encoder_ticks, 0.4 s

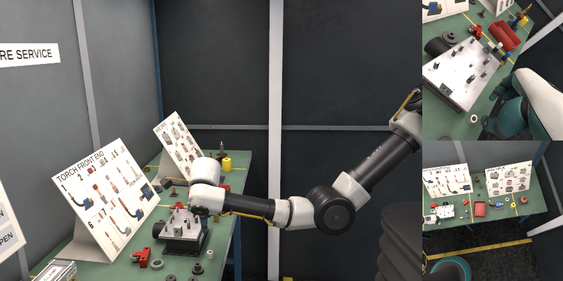R joints 40 -6 65 -43 -104 84, 552 -289 105, 0 0 -100, -2 -100 0, 17, tips 15 25 124, 15 69 126, 6 44 74, -10 40 66, -21 39 59. Torso joints 456. Base. Camera 499 576 600, 3 -96 -27, -100 -2 -4
2505,1984,2783,1564,864,3005,17,15,25,124,15,69,126,6,44,74,-10,40,66,-21,39,59,456,0,0,2048

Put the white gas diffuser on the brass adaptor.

2449,1983,2742,1573,932,3073,16,14,24,124,15,69,126,6,44,74,-10,40,66,-22,39,59,456,0,0,2048
